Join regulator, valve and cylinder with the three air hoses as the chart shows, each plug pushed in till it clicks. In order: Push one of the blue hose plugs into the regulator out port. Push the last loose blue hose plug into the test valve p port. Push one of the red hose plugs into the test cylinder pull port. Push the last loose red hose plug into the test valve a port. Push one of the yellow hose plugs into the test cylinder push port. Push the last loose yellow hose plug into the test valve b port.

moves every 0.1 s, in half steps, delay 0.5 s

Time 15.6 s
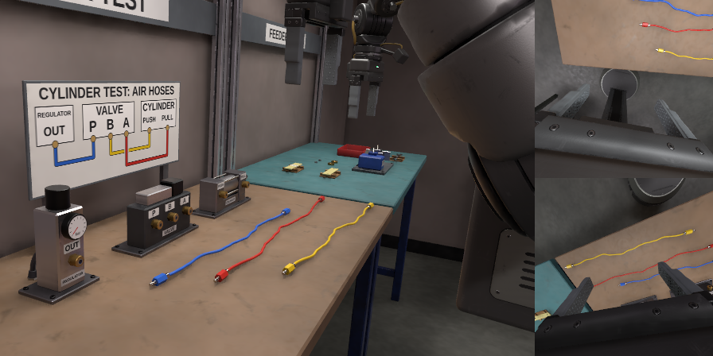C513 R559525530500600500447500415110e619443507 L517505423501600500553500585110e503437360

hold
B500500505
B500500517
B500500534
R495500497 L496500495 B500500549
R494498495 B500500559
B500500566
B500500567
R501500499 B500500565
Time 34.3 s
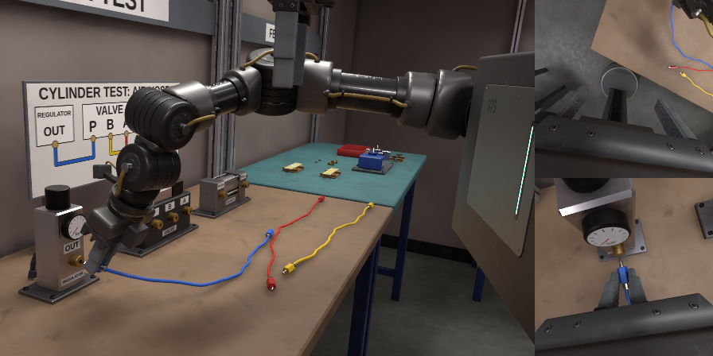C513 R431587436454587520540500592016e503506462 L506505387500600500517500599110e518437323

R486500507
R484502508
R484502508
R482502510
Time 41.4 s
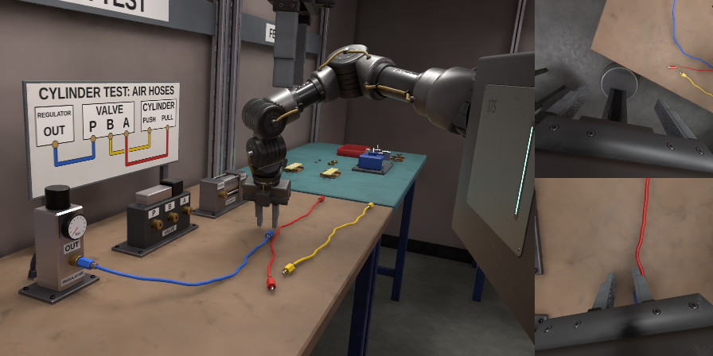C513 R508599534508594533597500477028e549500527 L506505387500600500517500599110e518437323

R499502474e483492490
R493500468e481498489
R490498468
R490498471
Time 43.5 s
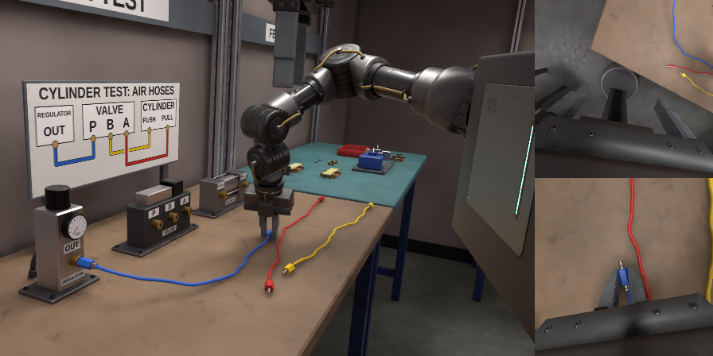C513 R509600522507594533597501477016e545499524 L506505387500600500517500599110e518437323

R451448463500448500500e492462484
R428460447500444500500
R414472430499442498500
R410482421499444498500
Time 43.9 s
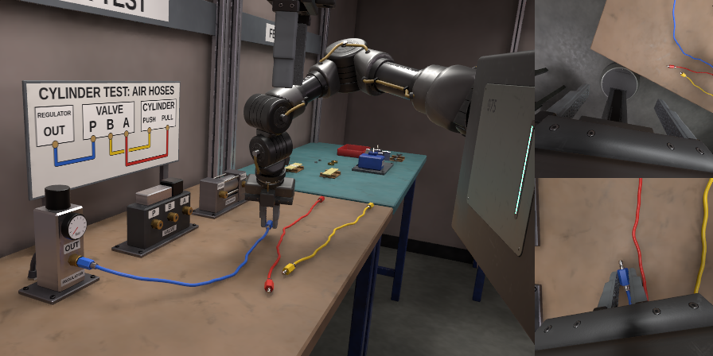C513 R507590521502594534600501491018e548494525 L506505387500600500517500599110e518437323

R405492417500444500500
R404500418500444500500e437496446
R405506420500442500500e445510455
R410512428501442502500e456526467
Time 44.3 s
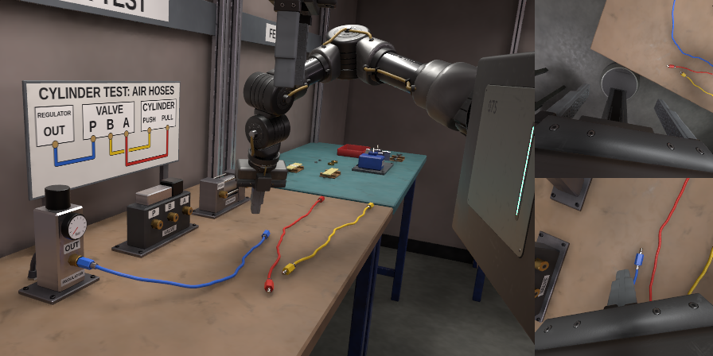C513 R494582511489594532595500530000e543487520 L506505387500600500517500599110e518437323

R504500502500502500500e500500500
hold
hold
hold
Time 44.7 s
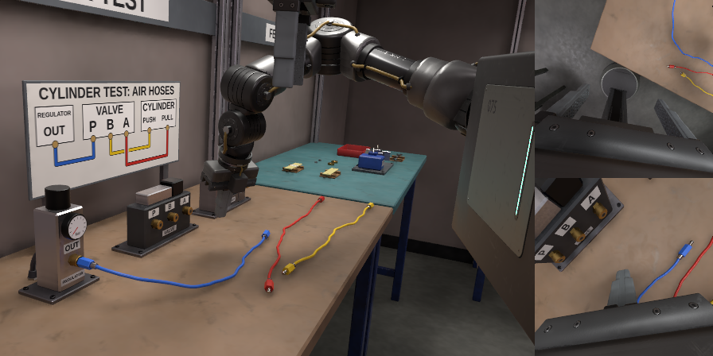C513 R477581496480594527578499562000e534486511 L506505387500600500517500599110e518437323

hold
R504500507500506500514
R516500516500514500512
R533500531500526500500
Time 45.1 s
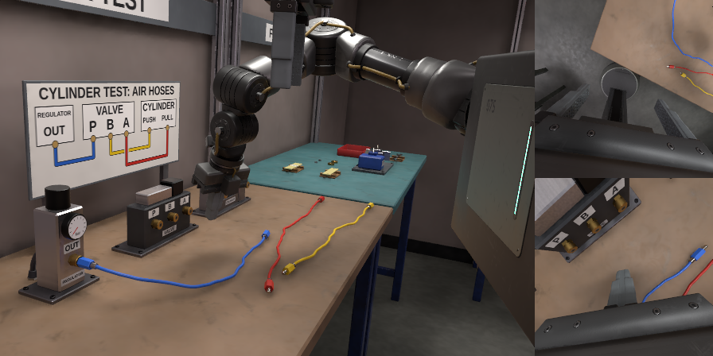C513 R475581494479594526575499566000e531487509 L506505387501600500517500599110e518437323

R548500542500538500523
R557500553500548500500
R564502558500552500526
R568504561500556500500
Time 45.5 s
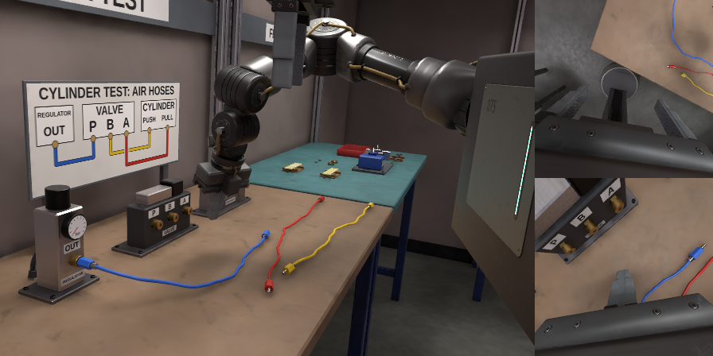C513 R475581495479594526577499563000e531487509 L506505386501600500517499599110e518437323

R566506559500556500508e531504525
R563516554502556499500
R556528544502552499500
R548538532502546499500
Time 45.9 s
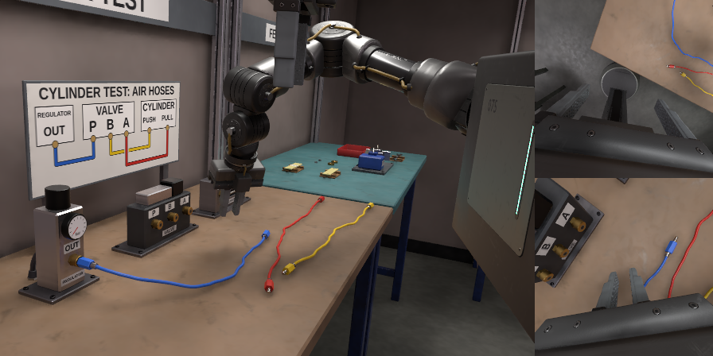C513 R487581506489594531594500534035e537488515 L506505387500600500517499599110e518437323

R536538524500536500500
R524530518500524500500
R513520508500512500500
R507510503
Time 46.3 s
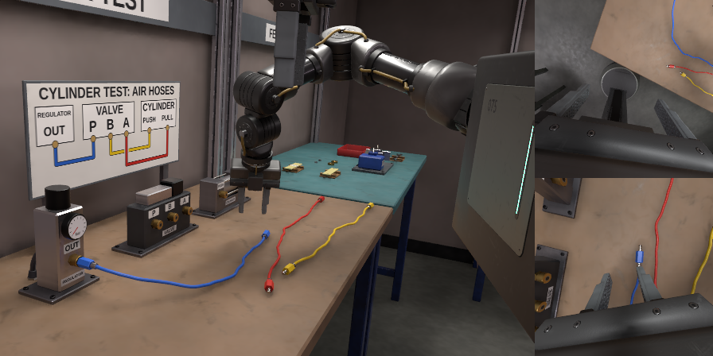C513 R500585517502594534600500495043e543491521 L506505387500600500517500599110e518437323

R502502499500502500500
hold
hold
hold
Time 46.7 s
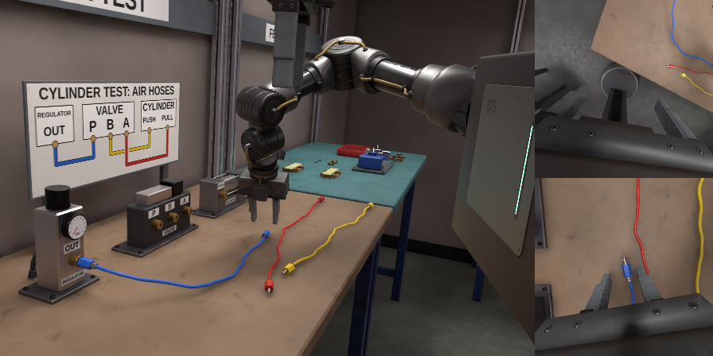C513 R506591521508594533597500476043e544495523 L506505387500600500517500599110e518437323

R500510500501498502500
R498520501501496502494
R499530503500496500500
R499534503500496500491
R498530501
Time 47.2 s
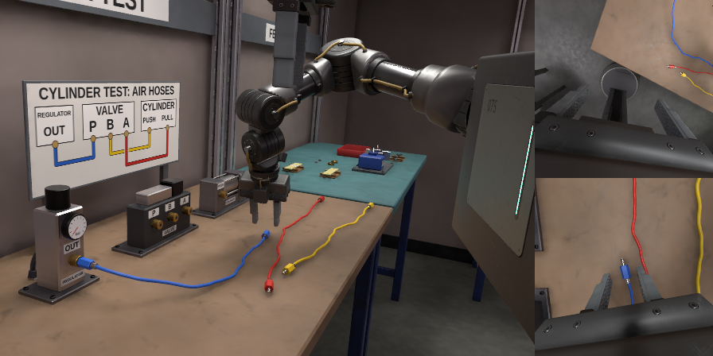C513 R506592521509594533597500475043e544496523 L506505387500600500517500599110e518437323

R499520498
R499508498
hold
hold
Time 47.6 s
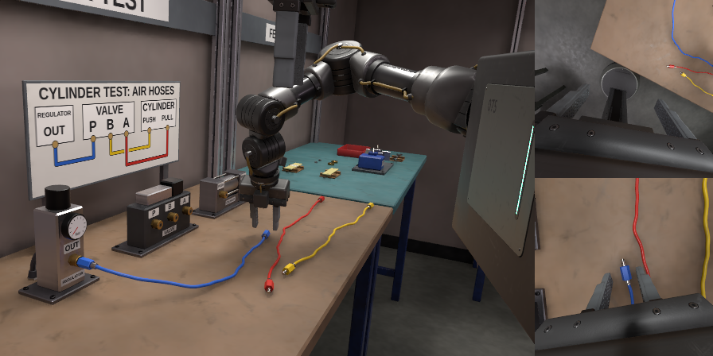C513 R506596521508594533597500478033e543499523 L506505387500600500517500599110e518437323

R500500500500500500467
hold
hold
hold
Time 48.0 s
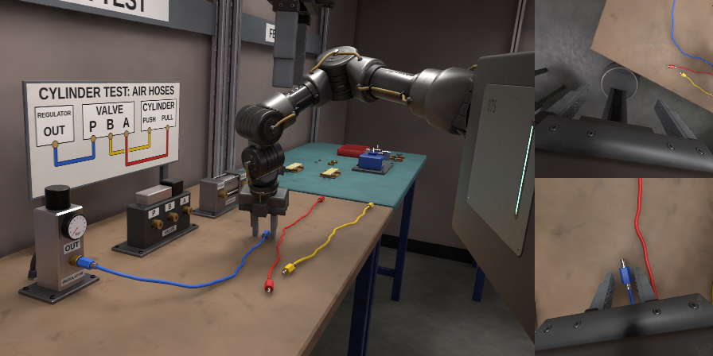C513 R505600521507594533598500478034e543501523 L506505387500600500517500599110e518437323

hold
hold
hold
hold
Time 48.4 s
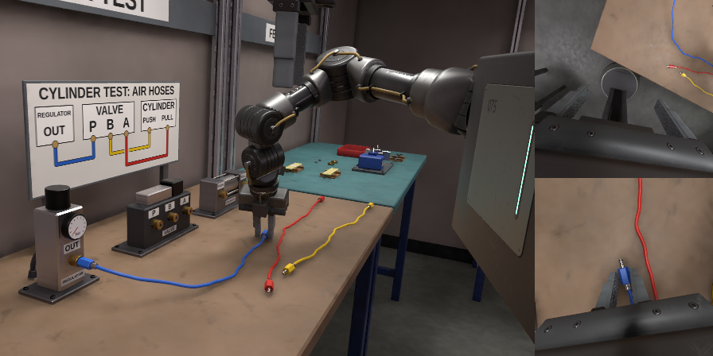C513 R505600521507594533598500478017e543501523 L506505387500600500517500599110e518437323

R500492500
R502484499500498500500
R501468497500488500500e512476504
R499454496500478500500e518466505
R489442491500466500500e519460504
R477440480500456500500
R457446461502448499500
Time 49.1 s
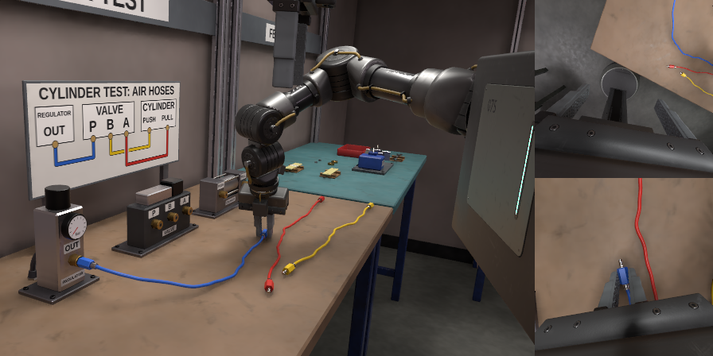C513 R505598521507594533598500479016e543500523 L506505387500600500517500599110e518437323

R439458442502446499500
R422472427499446498500
R411482418500444500500
R407494413500442500500e442488450
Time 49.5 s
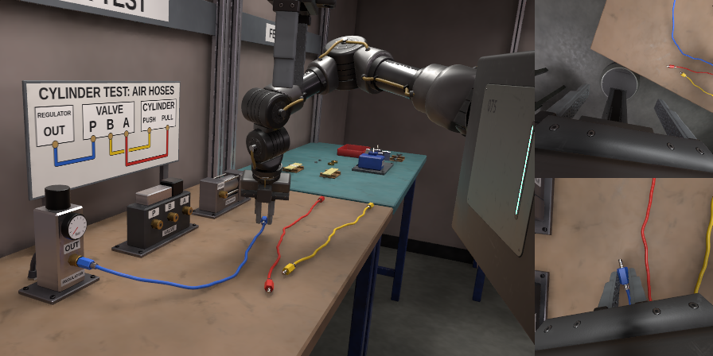C513 R503588519499594534600501502016e547492523 L506505387500600500517500599110e518437323

R407502413498442501500e443492447
R411508422498442501500
R416512433498442501500e464520471
R428516454498446501500e479534490
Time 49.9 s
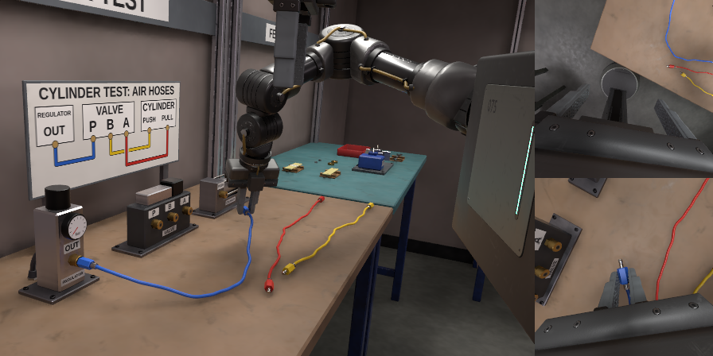C513 R488581505487594531592500540016e539488516 L506505387500600500517500599110e518437323

R438518477499452503500e486534497
R453518498499462503500
R465516509498472501500
R478512510500484500500
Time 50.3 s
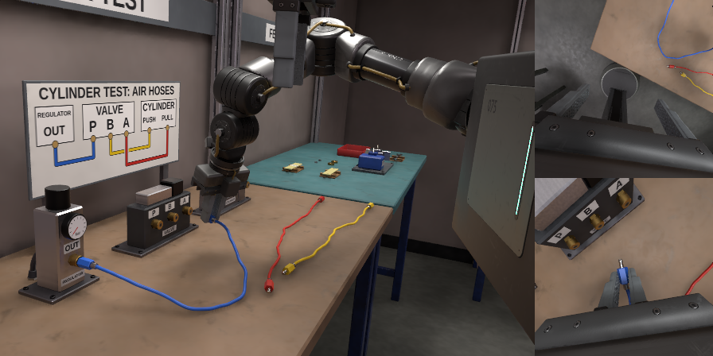C513 R470582488475594523567499574016e528488506 L506505386500600500517500599110e518437323

R486506507
R492502503501498502500
hold
hold
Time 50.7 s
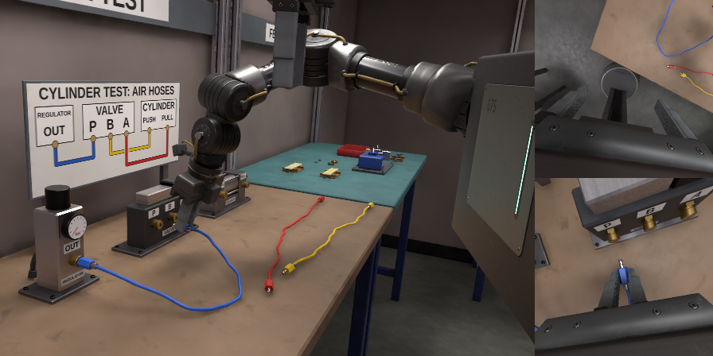C513 R460586485470594515545500589016e526493506 L506505387500600500517500599110e518437323

hold
R498498501
R495498503
R492498506
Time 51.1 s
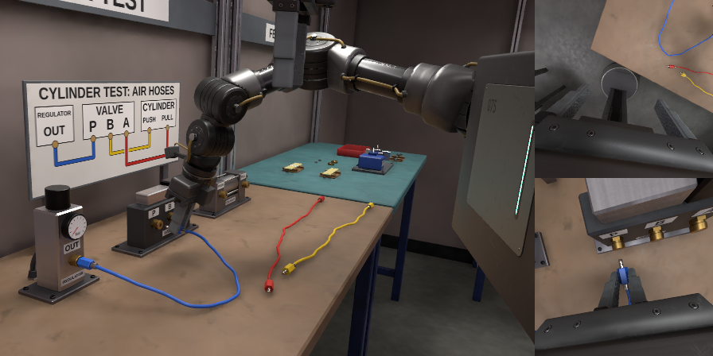C513 R457587486469594514540500592016e525495506 L506505387500600500517500599110e518437323

R490498507
R490498507
R492500506
R491500504
R489498505
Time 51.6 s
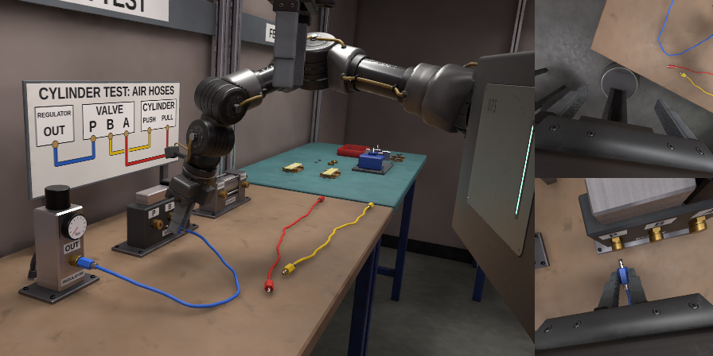C513 R457587487468594514540500592016e525495506 L506505387500600500517500599110e518437323

R489498505
R489500505
R489498505500500500500
R487498506
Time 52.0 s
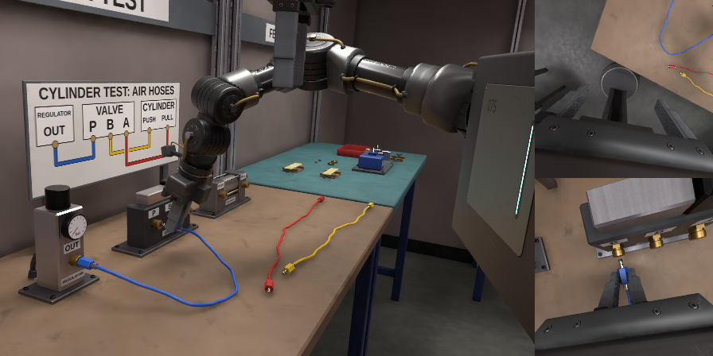C513 R455587488469594514540500592016e525495505 L506505387500600500517500599110e518437323

R485498506
R483498507
R480500509
R476500511
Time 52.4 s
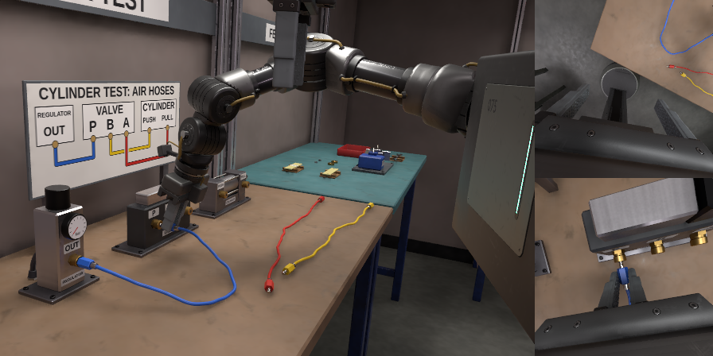C513 R453587489469594514540500592016e524496504 L506505386500600500517500599110e518437323

R473500511
R473498511
R470498513
R494502502499500503500
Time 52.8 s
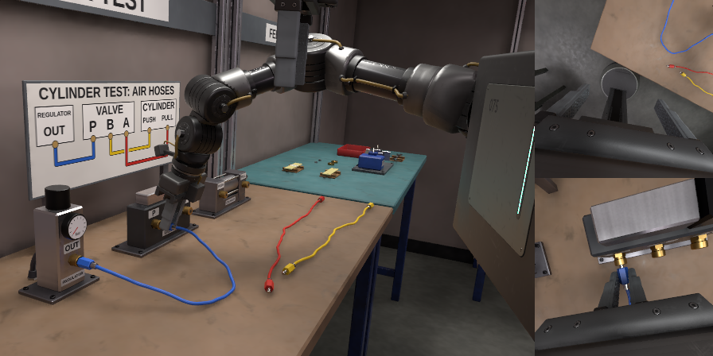C513 R452587490471595513540500592016e523496503 L507505386500600500517499599110e518437323

hold
R496502501501500504500
hold
R494500502501500502500
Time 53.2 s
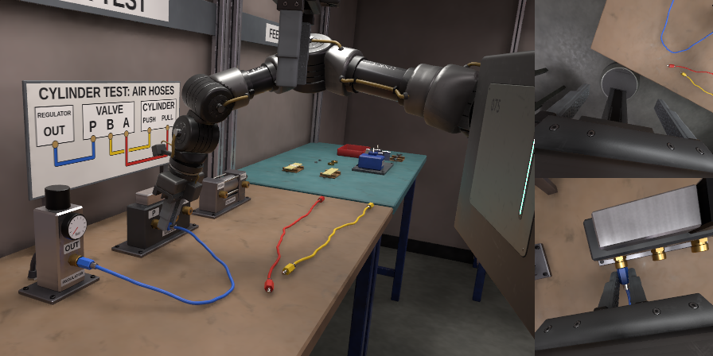C513 R451587490472595513539500592016e522497501 L507505386500600501517499599110e518437323

hold
R496500501501500504500
R502500496
R507500496
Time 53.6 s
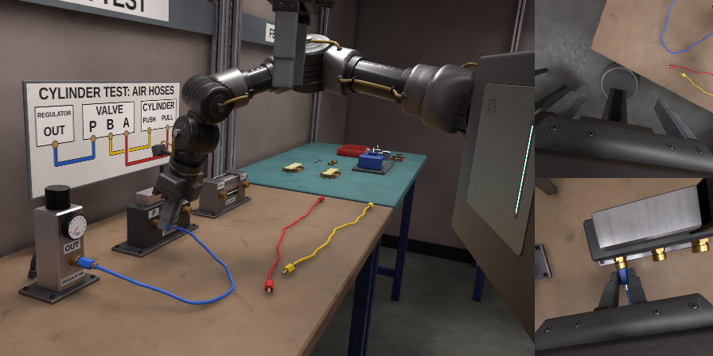C513 R450587490470595513540500592016e522496503 L506505387500600500517500599110e517437323

hold
hold
R507500496
hold
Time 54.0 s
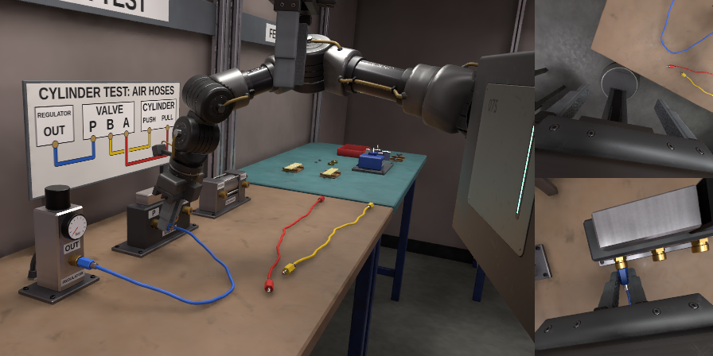C513 R450587490469594513540500592016e523496504 L506505386500600500517500599110e518437323

R508500497499500498518
hold
R505500497
R499496498
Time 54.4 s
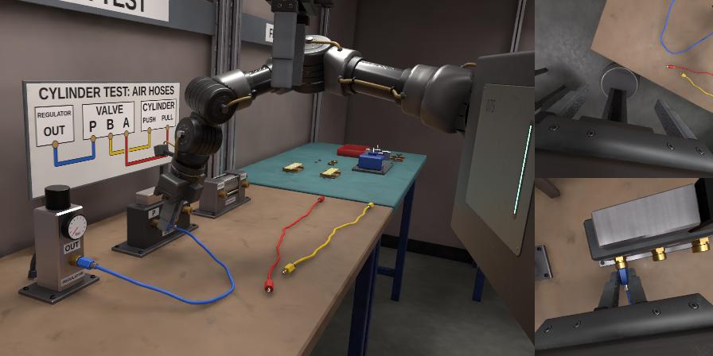C513 R450587490468594514540500592016e524496504 L506505387501600500517500599110e518437323

hold
R500492500
R508482497
R519468497500502500500
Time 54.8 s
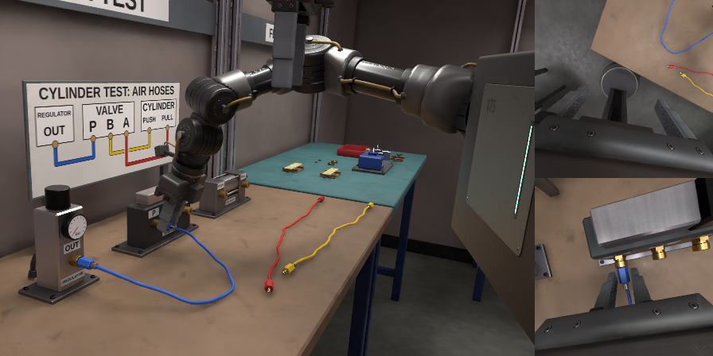C513 R451587490468594513540500592034e524496504 L506505387500600500517500599110e518437323

R532460498500506500500
R543460517501514502500
R553470539503520501500
R562482567501526502500
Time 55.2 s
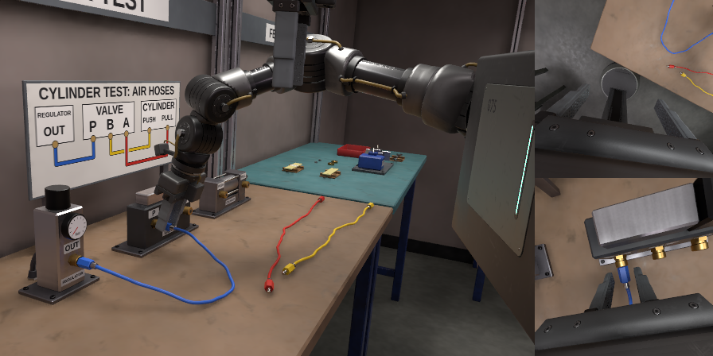C513 R451585489469594513540501592034e524495504 L506505387501600500517500599110e518437323

R570492586501530502500e561492551
R573498598501534502500e566496552
R576500601504534502500
R577504600504534502500
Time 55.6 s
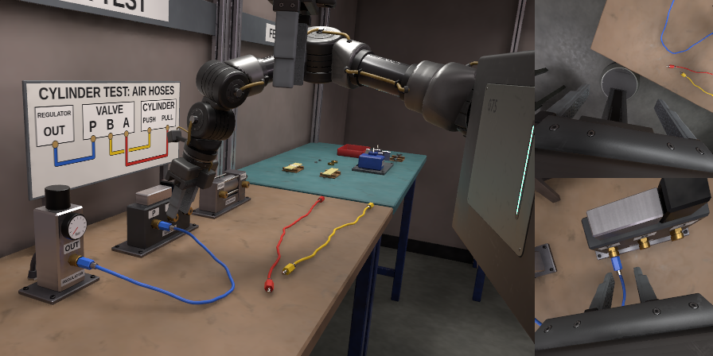C513 R460578493469594517548500588034e530490510 L506505386501600500517499599110e518437323

R579508599504534502500
R580510600503534501500
R583510601503532501500e573514537
R583506601504534502500
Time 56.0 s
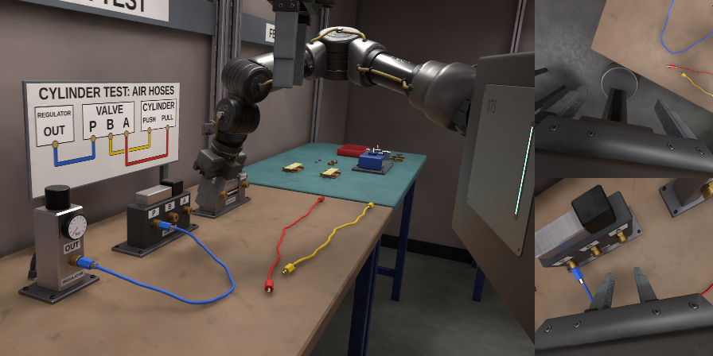C513 R474577512472593525567500574034e544490521 L506505387500600500517500599110e518437323

R583504601504534502505
R579502599503534501500
R575500597503534501508
R575500597504534499500
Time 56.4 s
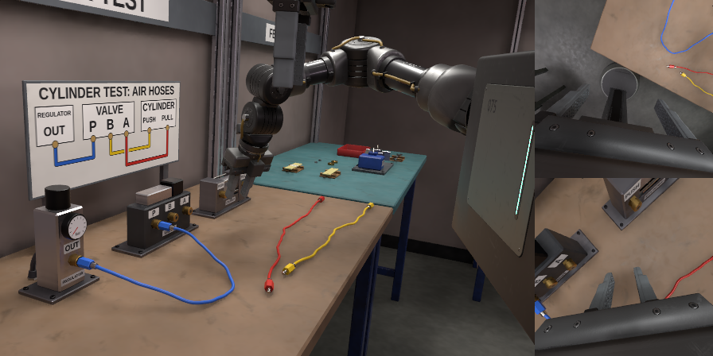C513 R488578531477592532581500559034e555493528 L506505387501600500517499599110e518437323

R579502596506534501500e549516512
R582502597506534501500e550512510
R585502597504532499500
R583502598504532499500
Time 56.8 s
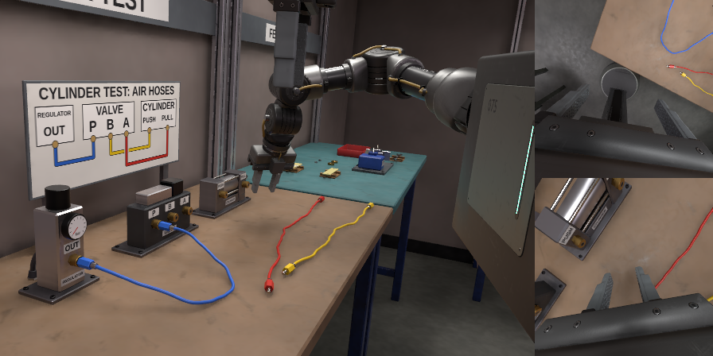C513 R507579555485591538594501535042e573498536 L506505387500600500517500599110e518437323

R576504598504534499500
R573504598504534499500
R574506595506534498500
R567516585506532498500e487518502
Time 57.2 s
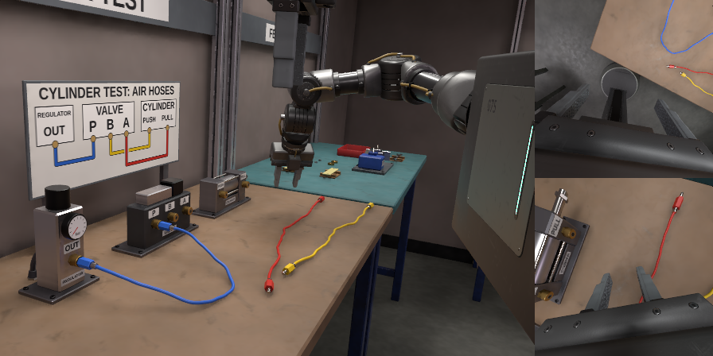C513 R523580575495590543599500511042e584501538 L506505387500600500517499599110e518437323

R556528573506532498500e473524499
R543536556504528499500
R529538539504522499500
R517532525504516499500
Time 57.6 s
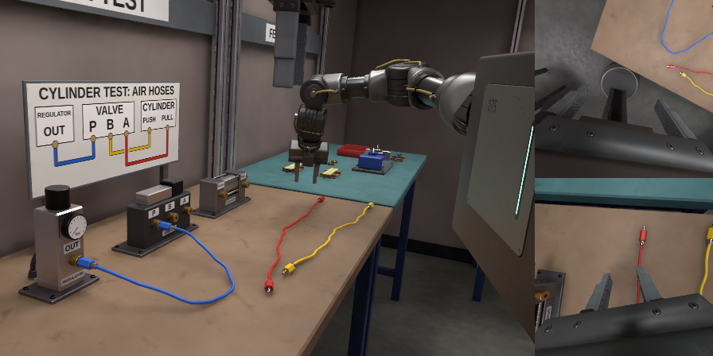C513 R539581596506589545599500487042e587504539 L506505387500600500517500599110e518437323

R510522515502508499500
R504512507
R501504502500500500500
hold
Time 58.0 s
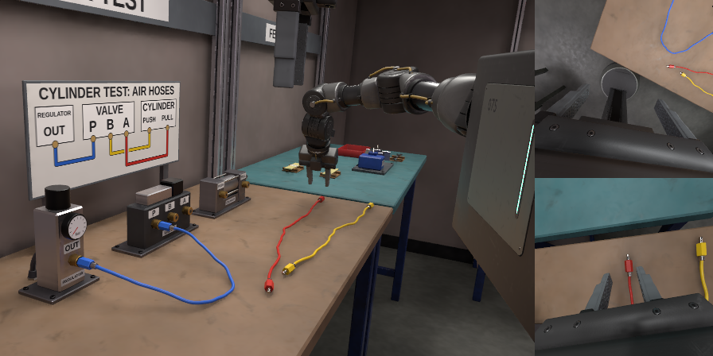C513 R549588609516588545594500467042e581509539 L506505387500600500517500599110e517437323

hold
R499510498500502500500
R501520497503506501494
R502532496503508501500
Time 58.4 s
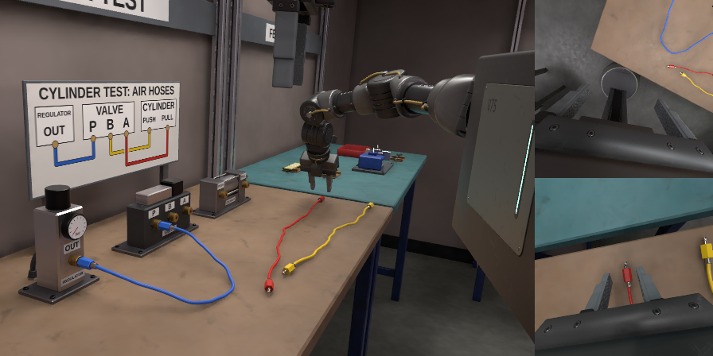C513 R551591611518587545593500463042e577511538 L506505387500600500517500599110e517437323

R504536495502506499491
R503530498
R502520499
hold
hold
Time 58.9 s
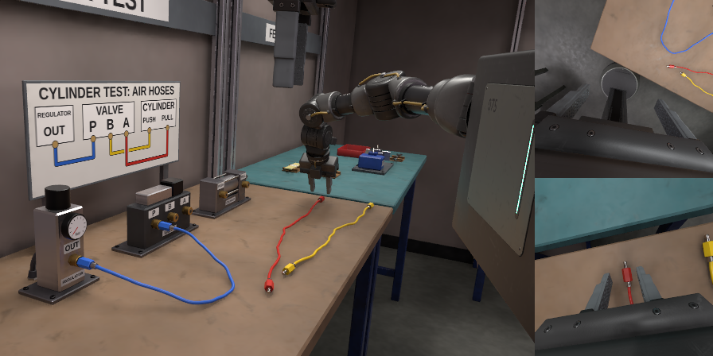C513 R551593611519587546592500461042e577512538 L506505387500600500517500599110e517437323

hold
R500500500500500500467
hold
hold
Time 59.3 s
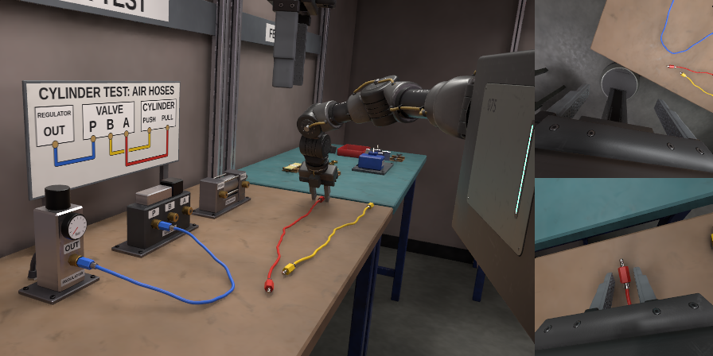C513 R551600610521587546591500459033e574515537 L506505387500600500517500599110e517437323

hold
hold
hold
hold
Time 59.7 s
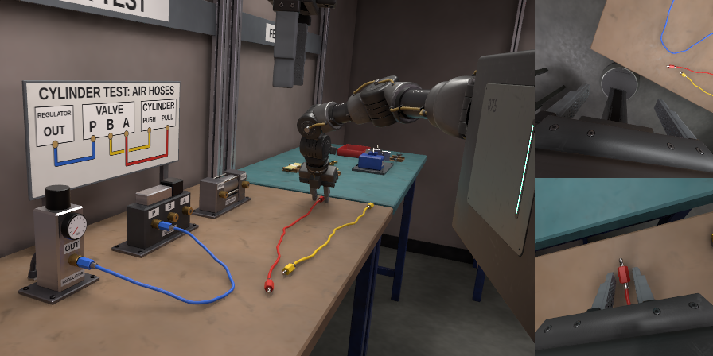C513 R551600610521587546591500459017e574515537 L506505387500600500517500599110e517437323

hold
hold
R502498499
hold
R503498501
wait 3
R499492498
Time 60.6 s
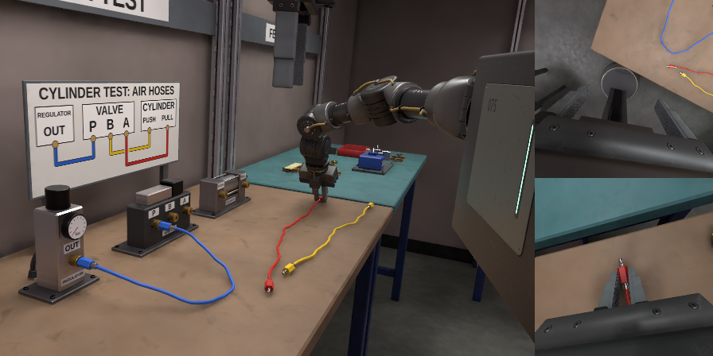C513 R551600610521587546591500459016e575515537 L506505387500600500517500599110e517437323

R497482499500498500500
R497466499500488500500
R494454499500478500500
R487446495501466502500
R476444490500456500500
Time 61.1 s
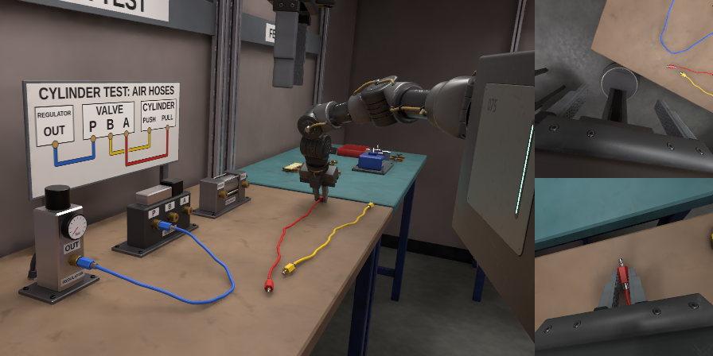C513 R551599610521587546591500459016e575515537 L506505387500600500517500599110e517437323

R462450480500448500500
R448462470500446500500
R438472462500444500500
R430478458498442501500
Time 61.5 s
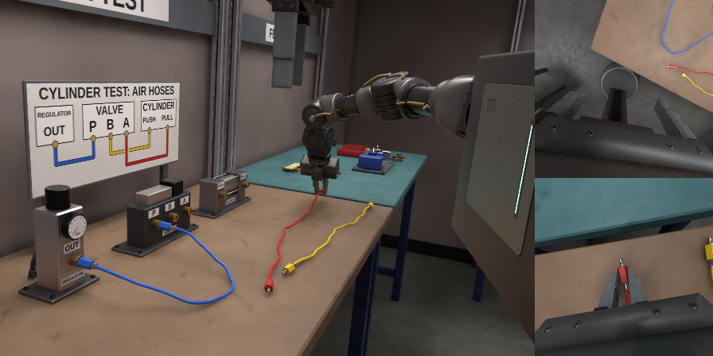C513 R550591610513587548596500473016e584511539 L506505387501600500517500599110e517437323

R426488456498442501500
R424494455498442501500
R425500454500442500500
R425502454500442500500
